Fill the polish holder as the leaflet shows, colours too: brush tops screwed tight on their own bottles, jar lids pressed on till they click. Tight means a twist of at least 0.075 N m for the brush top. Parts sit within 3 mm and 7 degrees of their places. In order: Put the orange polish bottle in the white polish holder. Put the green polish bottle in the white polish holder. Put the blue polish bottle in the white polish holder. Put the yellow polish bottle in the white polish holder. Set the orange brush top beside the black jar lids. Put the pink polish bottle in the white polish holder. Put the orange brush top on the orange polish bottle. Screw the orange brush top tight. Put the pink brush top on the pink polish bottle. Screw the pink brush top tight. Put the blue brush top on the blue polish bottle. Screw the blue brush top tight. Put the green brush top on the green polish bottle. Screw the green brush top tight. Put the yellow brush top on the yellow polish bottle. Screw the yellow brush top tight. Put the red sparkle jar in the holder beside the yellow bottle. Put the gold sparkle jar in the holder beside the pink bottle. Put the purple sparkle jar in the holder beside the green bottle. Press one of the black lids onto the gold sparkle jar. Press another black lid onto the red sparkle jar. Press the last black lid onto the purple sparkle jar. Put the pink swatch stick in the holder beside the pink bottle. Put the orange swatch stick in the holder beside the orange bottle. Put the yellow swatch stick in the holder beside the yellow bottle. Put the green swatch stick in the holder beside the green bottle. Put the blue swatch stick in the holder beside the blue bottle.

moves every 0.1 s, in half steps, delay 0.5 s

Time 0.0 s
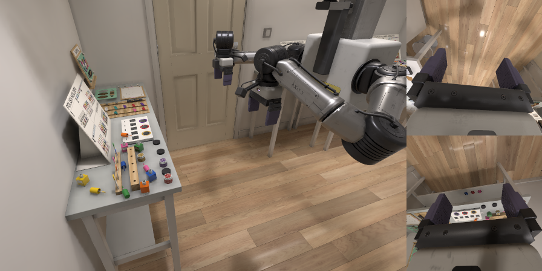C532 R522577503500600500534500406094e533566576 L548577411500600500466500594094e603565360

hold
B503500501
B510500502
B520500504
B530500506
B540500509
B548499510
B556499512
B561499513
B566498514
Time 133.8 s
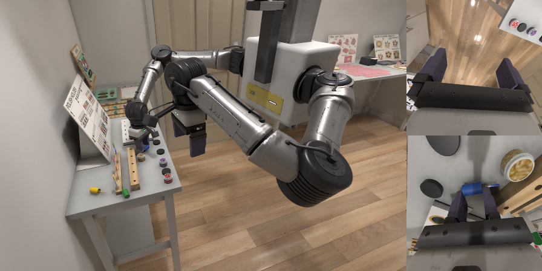C532 R429642457500600500458500409031e450557526 L490577371500600500452500588094e552565329

hold
hold
hold
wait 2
R500492500
R500478500500500500490
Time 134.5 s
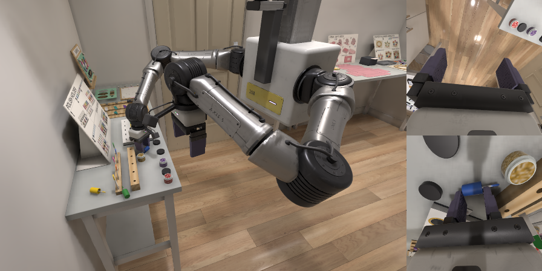C532 R429642457500600500458500409044e450557526 L490577370500600500452500588094e552565329

R502464501500490500500
R502456501500474503500
R504462501502456504500e502470507
R506482502502438507500
R506496502501426506500
R506500502499424507500
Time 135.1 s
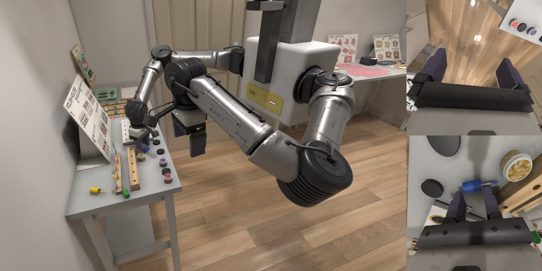C532 R430637457500600500462500407034e450555527 L490577370500600500452500588094e552565329

R507500501499424507500e503494513
R508500499498424506500
R508500499498424506500
R507500501495424506500e503498515
R507502501495426506500
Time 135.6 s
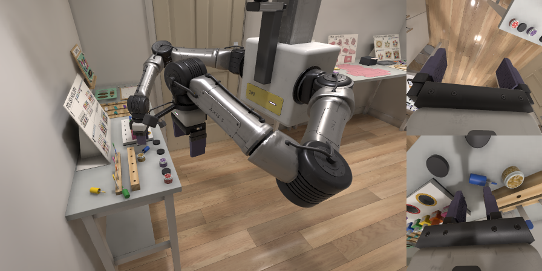C532 R431633457494600499515500401034e450552530 L491577370500600500452500588094e552565329

R507504501493428505500
R508510499496442502500
R504516501499464502500
R501514498499484502500
R501508498
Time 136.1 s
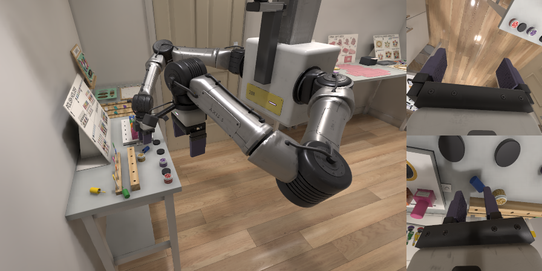C532 R433633457492599491574500433034e451551533 L490577371500600500452500588094e552565329

hold
hold
R500502500
R500508500500498500500
R499516502500496500500
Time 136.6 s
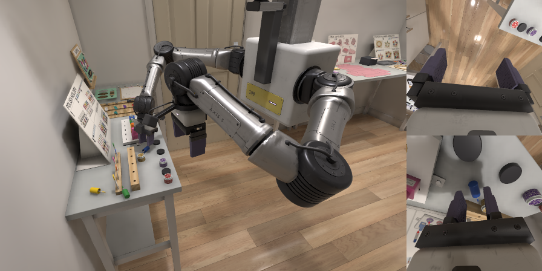C532 R434636457494599486591500458034e451553535 L490577370500600500452500588094e552565329

R499528502500496500500
R500536500500496500500e496512489
R502534501
R500522500
R500510500
hold
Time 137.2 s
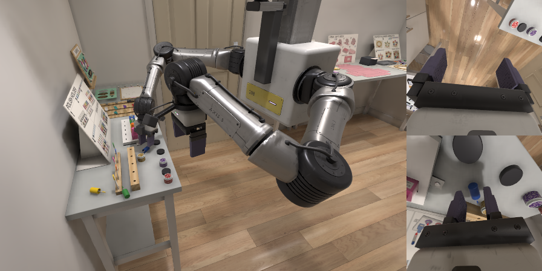C532 R434639457494599486592500460034e451555534 L490577371500600500452500588094e552565329

R500500500
R500500500500500500477
hold
hold
hold
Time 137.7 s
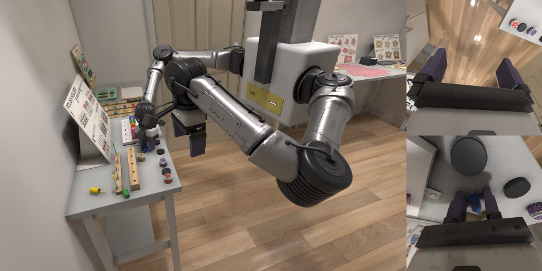C532 R434644457494599486592500461034e451557533 L490577370500600500452500588094e552565329

hold
hold
hold
hold
R500488500
R499470502500498500500
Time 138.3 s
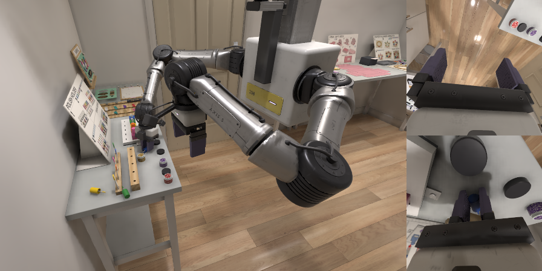C532 R434644457494599486592500461019e451557533 L490577370500600500452500588094e552565329

R497442503500494500500
R495422509501486498500
R489414522503466500500e510458532
R485420534506446499500e514460540
R481440542506434499500e514474537
R479462545507430498500e512484530
R478480546507426501500
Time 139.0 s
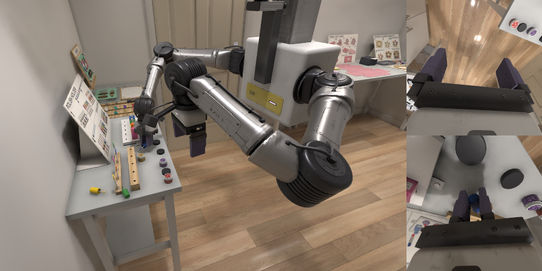C532 R434633458495599486594500465019e452552536 L491577370500600500452500588094e552565329

R476490548506426502500
R477498551507426504500
R475502552511426506500
R473500552512426510500e507494516
R468500554514428514500
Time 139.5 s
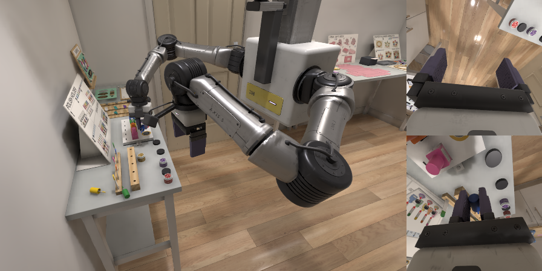C532 R429619469502600490597500522019e455546545 L490577370500600500452500588094e552565329

R466500560518432522500
R462500565519436531500
R460498565518442541500
R457498565516450550500e533518563
R455496564513460560500
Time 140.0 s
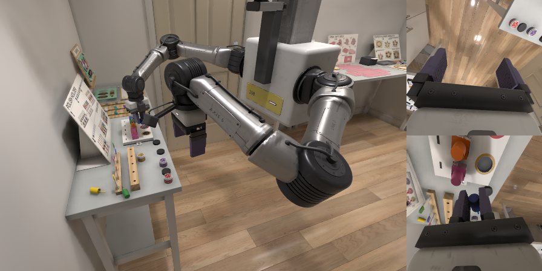C532 R421619484497600502558500582019e457546551 L490577370500600500452500588094e552565329

R455494564512472567500
R459494560509482572500
R460492555506490575500e539544553 Le500502500
R463490555505494576500
R464490556505494576500
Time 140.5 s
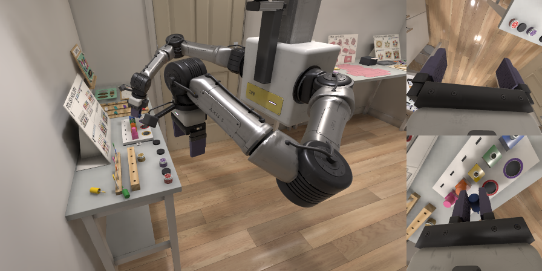C532 R410618502452588507515500599019e465549565 L490577371500600500452500588094e552565329

R467492550503494569500
R472498544502496561500
R483504530500496544500
R492508516501496527500
R496506507500500513500
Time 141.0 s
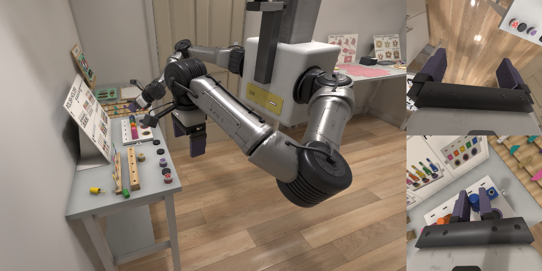C532 R401616515411545507507499600019e474558577 L491577370500600500452500588094e552565329

hold
hold
hold
R497504500
R497510500501500498500
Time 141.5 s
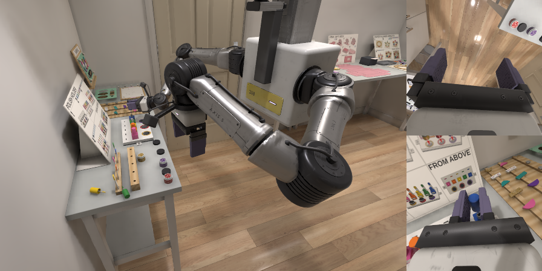C532 R397617522401511504504500600019e475563577 L491577371500600500452500588094e552565329

R498512499
R501512498
R500512500
R500512500
R500512500498500499500
R500512500
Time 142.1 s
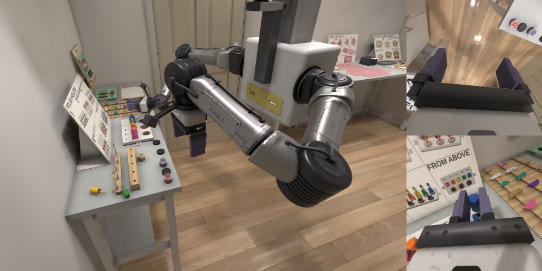C532 R396618522401512505505500600019e474563577 L490577370500600500452500588094e552565329

R499512502
R500512500
R500512500
R500512500
R500512500
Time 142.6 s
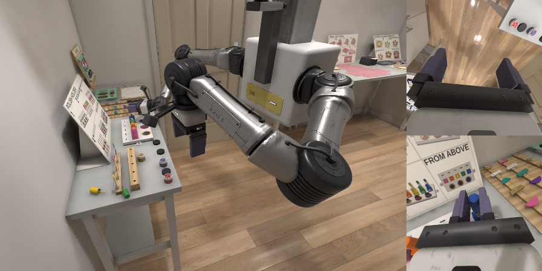C532 R397621522401512504504500600019e473564575 L490577370500600500452500588094e552565329

R500512500
R500512500
R500512500
R500510500
R500508500
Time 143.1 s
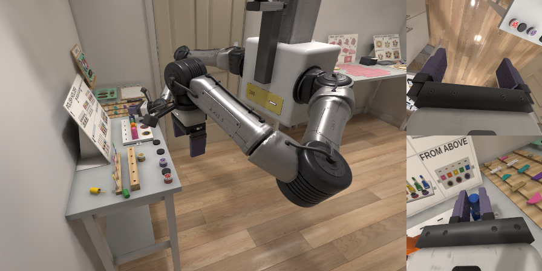C532 R396625522401512504504500600019e472565574 L490577370500600500452500588094e552565329

hold
R500500500
hold
hold
hold
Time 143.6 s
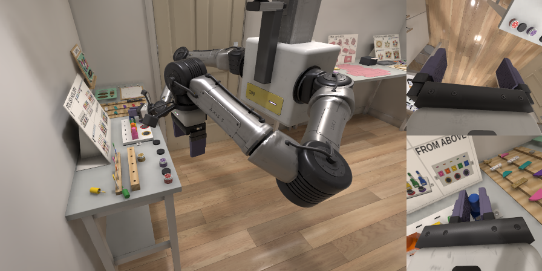C532 R396627522401512504504500600019e471566573 L490577371500600500452500588094e552565329

hold
hold
R500500500500500500515
R500500500500500500508
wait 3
R500502500500500487500
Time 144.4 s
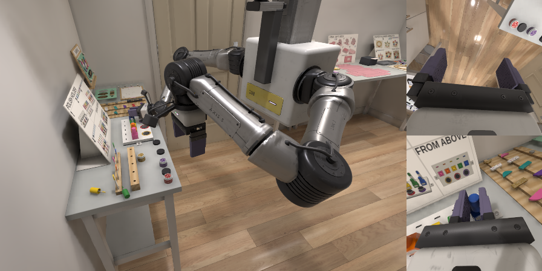C532 R396627522401512504504500600019e472566573 L490577370500600500452500588094e552565329

R498506499498500470500
R496508502498502452500
R496510502498502436500
R500508500497500431500
R501506498496500432500
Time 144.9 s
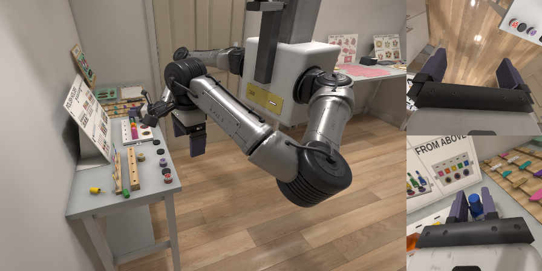C532 R396628522401516504504500600027e472566574 L491577370500600500452500588094e552565329

R503506500495502434500
R503506500498502433500e489488486
R506506499498502433500e486502483
R508508499496500429500
R510504498497500425500
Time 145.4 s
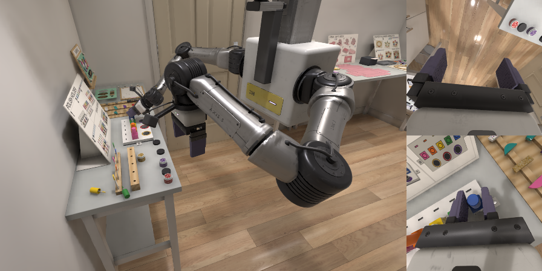C532 R396630523423564504506500600027e474559577 L490577371500600500452500588094e552565329

R507498495498500433500
R507498495497500446484
R506502499498500467500
hold
hold
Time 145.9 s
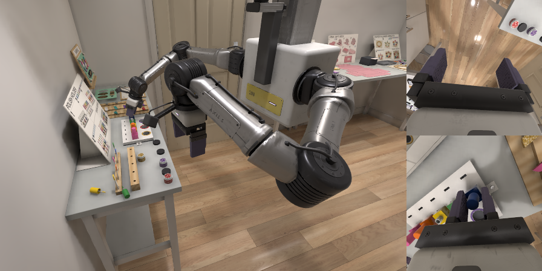C532 R397631523475597502507500600027e468558570 L491577371500600500452500588094e552565329

hold
hold
R502500501500502500491
R502500501500518500500
R500500500500540500500
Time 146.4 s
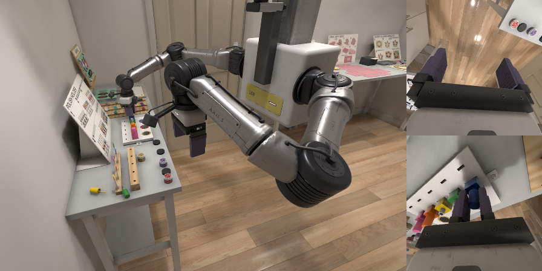C532 R398631522500600500507500600019e463558563 L490577370500600500452500588094e552565329

R500502500500566500500
R500502500500586500500
R500502500500600500500
R500502500500610500500
R500502500500616500500e498494499
R501502498500616500500
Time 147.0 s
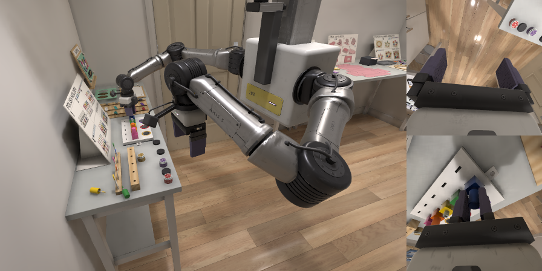C532 R398631522500600500541500591019e463558563 L490577370500600500452500588094e552565329

R501502498500616500500
R501502498500616500500
R500502500500618500500e497496497
R500502500500618500500
R498502499500616500500
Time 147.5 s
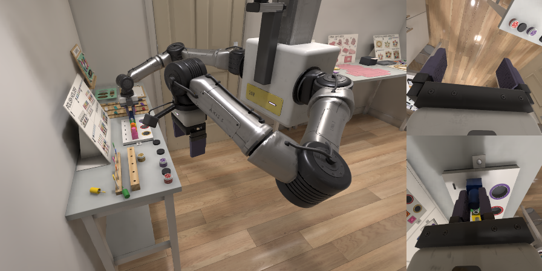C532 R398631522500600500599500514019e463558563 L490577371500600500452500588094e552565329

R498502499500616500500e500496497
R498502499499616502500
R498502499500618503500
R500502500500618500500
R500502500500616500500e500496500
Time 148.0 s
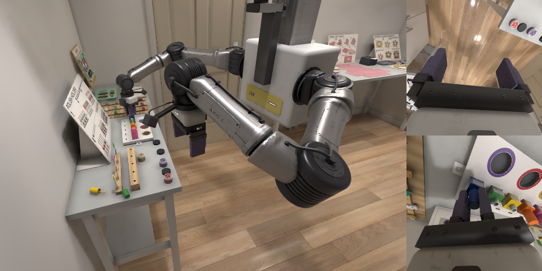C532 R398631522500600501569500427019e463558563 L490577371500600500452500588094e552565329

R500502500499616502500
R500502500499618502500
R500502500499618502500e498496499 Le500500500
R500502500500616500500
R500502500500616500500
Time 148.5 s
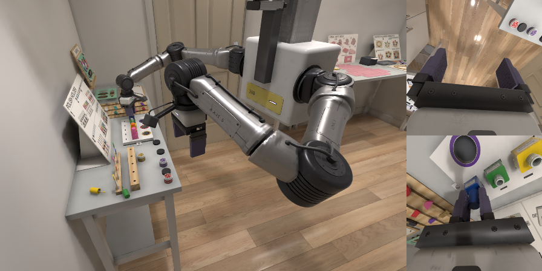C532 R398631522500600501460501408019e463557563 L490577370500600500452500588094e552565329

R500502500500616500500
R500502500500610500500e498496499
R500502500500602500500
R500502500502586501500
R500502500500566503500
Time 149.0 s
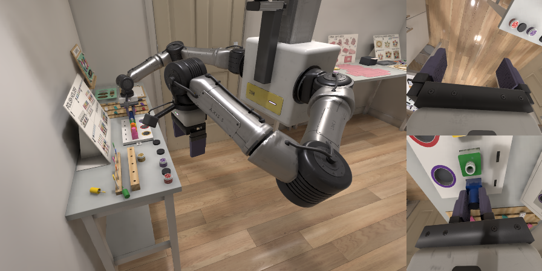C532 R398631522500600500402500480019e463557563 L490577370500600500452500588094e552565329

R500502500499540502500
hold
hold
R500502500502500501515
R500502500500500500507
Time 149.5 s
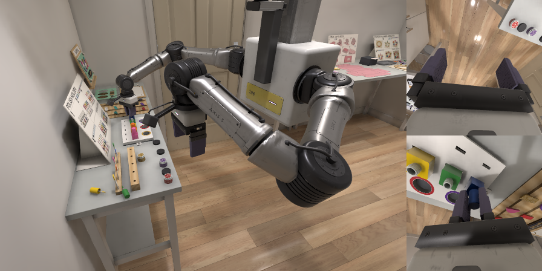C532 R398631522500600500422500562019e463557563 L490577370500600500452500588094e552565329

R500502500500498500500
hold
hold
R498498499500482500500
R500498500500460500500e500496500
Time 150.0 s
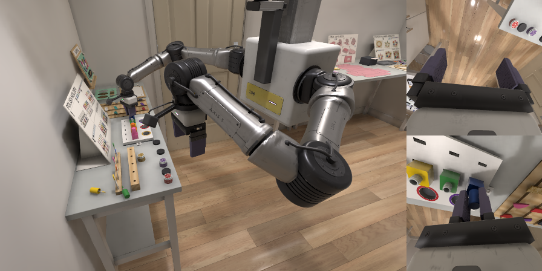C532 R398632522500600500424500565021e463557563 L490577370500600500452500588094e552565329

R500500500500436500500
R500500500500418500500
R500500500500402500500e500500500 Le501500498
R500500500500392500500
R500500500500388500500
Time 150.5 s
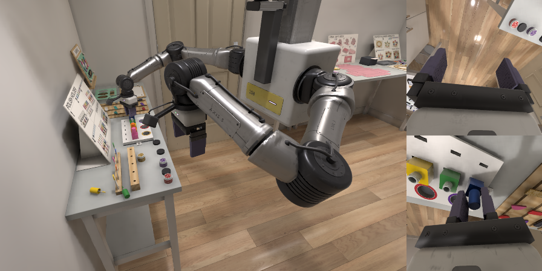C532 R398632522500600500413500549026e463557562 L490577370500600500452500588094e552565329

R500500500500386500500e499498502
R500500500501386498500
R500500500501386498500
R500500500500386500500
R500500500500384500500e500498500
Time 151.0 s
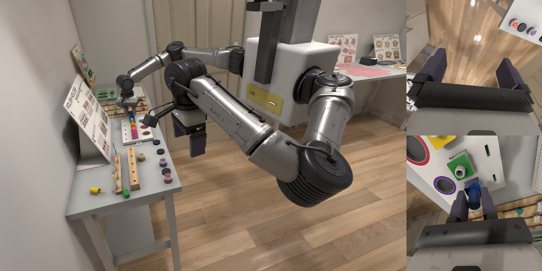C532 R398632522500600500409500459026e463557563 L490577370500600500452500588094e552565329

R500500500501386498500
R500500500501386498500
R500502500500386500500
R502500501498386499500
R500500500500386500500e498496499
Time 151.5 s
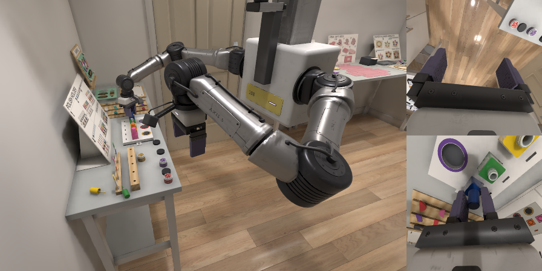C532 R398631522500600501489501401026e463557563 L491577371500600500452500588094e552565329

R499500502500386500500
R498500499500386500500
R500502500501386498500
R500500500500384500500
R500500500500386500500e499498502
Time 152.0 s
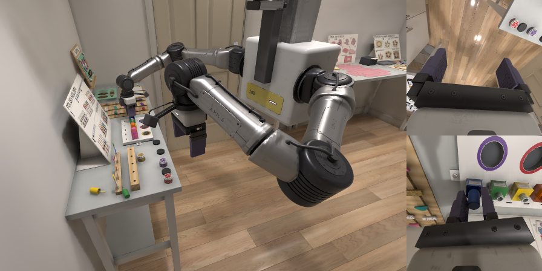C532 R398632522500600500573500432026e463558563 L491577371500600500452500588094e552564329

R500500500500392500500
R500498500500400500500
R500498500500418500500
R500502500500438500486
R500500500500464500500
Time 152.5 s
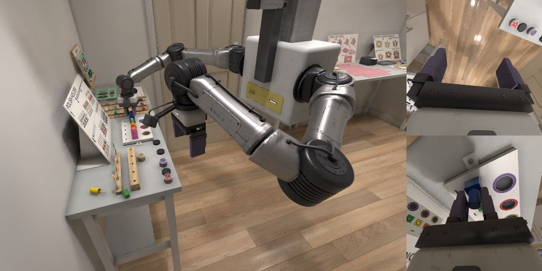C532 R398632522500600500596500529026e463558563 L490577370500600500452500588094e552565329

R499500502500486500500
hold
R500500500
Re500492497
Le499498502
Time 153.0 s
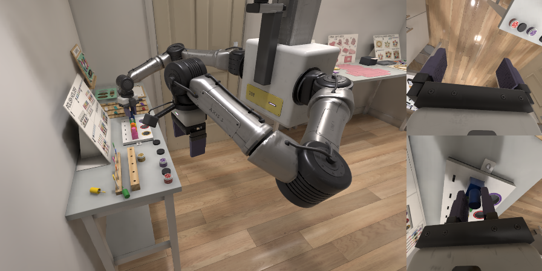C532 R398632522500600500558500582026e464559563 L490577370500600500452500588094e552565329

R500500500500516500492e498496499
R502502501500538500500
R500500500500564500500
R501502498500584500500
R501500498500598500500e498496499
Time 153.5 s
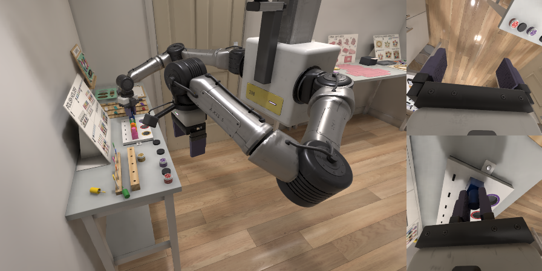C532 R398631522500600500557500582019e463559563 L490577370500600500452500588094e552564329

R501500498500608500500
R501500498500614500500
R500500500500616500500e498500499
R500500500498614499500
R498500499499614502500e498494499
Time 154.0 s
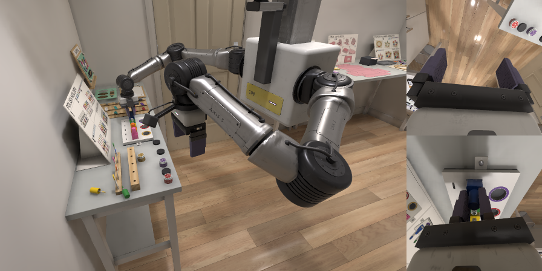C532 R398632522499600500597500526019e464558563 L490577371500600500452500588094e552565329

R498500499499614502500
R498500499500614500500
R500500500500614500500
R500500500499614502500e497492500
R500500500499616502500
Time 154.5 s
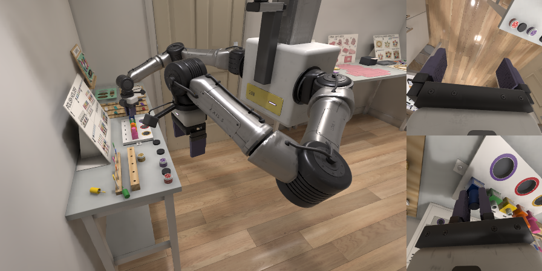C532 R398632522500600501571501430019e463558563 L491577371500600500452500588094e552565329

R498500499500616500500
R498500499500614500500
R498500499502614501500
R500500500500614503500e500494500
R500500500499614502500
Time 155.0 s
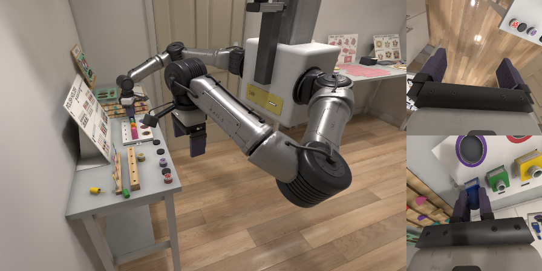C532 R398632522500600500486500401019e463557563 L491577371500600500452500588094e552565329

R499500502499614502500
R499502502500614500500
R499500502502608501500e498494499
R499500502502600501500
R498500499500584500500
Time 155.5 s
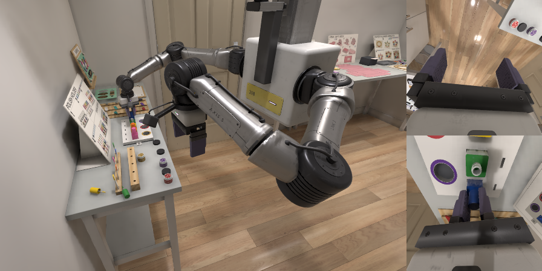C532 R398632522500600500407500462019e463557563 L490577370500600500452500588094e552564329

R500500500500566500500
R500500503500540500500
R502500501500518500500
R502500501
hold
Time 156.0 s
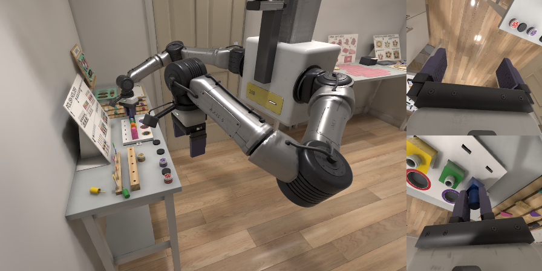C532 R398632522500600500413500550020e463557562 L490577370500600500452500588094e552565329

R502500501500500500514
R502500501500502500509
hold
hold
hold
hold
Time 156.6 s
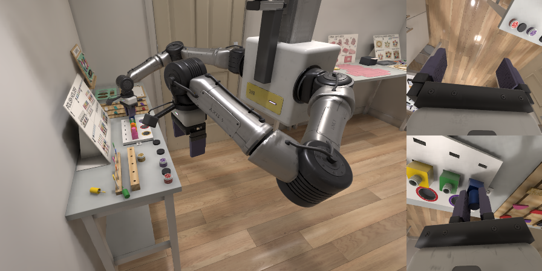C532 R398632522500600500423500564019e463557562 L490577370500600500452500588094e552565329

hold
R498490499
R500476500500498500500
R500468500500492500500
R500466500500482500500
R500464500500460500500e503482503
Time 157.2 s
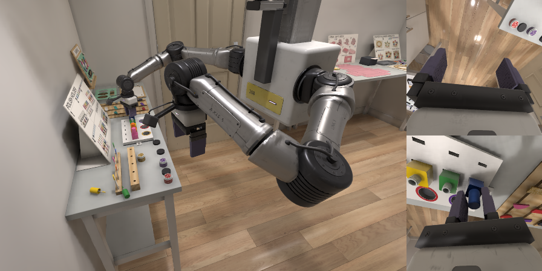C532 R398632522500600500424500565028e463557563 L490577370500600500452500588094e552565329

R500462500500440500500
R500462500500430500500
R500464500500432500500
R500472500501446498500
R500480500501464498500
